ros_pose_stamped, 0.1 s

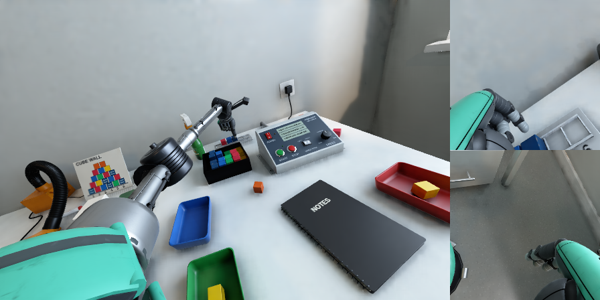R 168 -340 517, -33 0 -94, 94 0 -33, 96, tips 15 -12 123, 21 106 124, 4 106 125, -13 107 122, -28 104 102. L 713 632 790, 10 2 -99, -57 -82 -8, 20, tips 15 -22 124, 15 -71 125, 6 -44 71, -10 -41 65, -21 -39 59. Base. Head 48 15. Camera 232 69 1120, 51 72 -48, 69 -67 -27
right_pose: {position: {x: 0.1680, y: -0.3404, z: 0.5168}, orientation: {x: -0.696, y: -0.698, z: 0.118, w: 0.121}}
right_gripper: {position: 0.0960}
right_thumb: {thumb_x: 0.0150, thumb_y: -0.0120, thumb_z: 0.1231}
right_index: {index_x: 0.0211, index_y: 0.1057, index_z: 0.1242}
right_middle: {middle_x: 0.0040, middle_y: 0.1062, middle_z: 0.1253}
right_ring: {ring_x: -0.0125, ring_y: 0.1067, ring_z: 0.1216}
right_little: {little_x: -0.0282, little_y: 0.1044, little_z: 0.1022}
left_pose: {position: {x: 0.7130, y: 0.6317, z: 0.7901}, orientation: {x: -0.953, y: 0.298, z: -0.044, w: 0.026}}
left_gripper: {position: 0.0205}
left_thumb: {thumb_x: 0.0148, thumb_y: -0.0222, thumb_z: 0.1243}
left_index: {index_x: 0.0150, index_y: -0.0714, index_z: 0.1254}
left_middle: {middle_x: 0.0065, middle_y: -0.0440, middle_z: 0.0714}
left_ring: {ring_x: -0.0098, ring_y: -0.0411, ring_z: 0.0646}
left_little: {little_x: -0.0214, little_y: -0.0391, little_z: 0.0588}
base: {forward: 0.0000, left: 0.0000, turn_left: 0.000}
head: {pan: 0.836, tilt: 0.261}

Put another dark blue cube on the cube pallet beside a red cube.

right_pose: {position: {x: 0.1679, y: -0.3405, z: 0.5167}, orientation: {x: -0.696, y: -0.698, z: 0.118, w: 0.121}}
right_thumb: {thumb_x: 0.0149, thumb_y: -0.0119, thumb_z: 0.1231}
left_pose: {position: {x: 0.7093, y: 0.6267, z: 0.8215}, orientation: {x: -0.951, y: 0.306, z: -0.042, w: 0.026}}
left_thumb: {thumb_x: 0.0149, thumb_y: -0.0221, thumb_z: 0.1243}
left_index: {index_x: 0.0149, index_y: -0.0712, index_z: 0.1253}
left_middle: {middle_x: 0.0065, middle_y: -0.0440, middle_z: 0.0733}
left_ring: {ring_x: -0.0098, ring_y: -0.0414, ring_z: 0.0651}
left_little: {little_x: -0.0210, little_y: -0.0395, little_z: 0.0585}
head: {pan: 0.835, tilt: 0.264}
